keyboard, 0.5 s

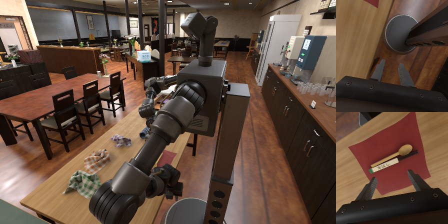R -97 736 916, 0 100 0, -55 0 -84, 84. L 24 767 561, 7 98 20, 98 -3 -21, 37. Base. Camera 841, 0 45 89, 100 0 0

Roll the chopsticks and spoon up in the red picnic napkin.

R> d32 f8 w12 e18 x14 L> a16 f5 w49 i3 e6 l1 z4
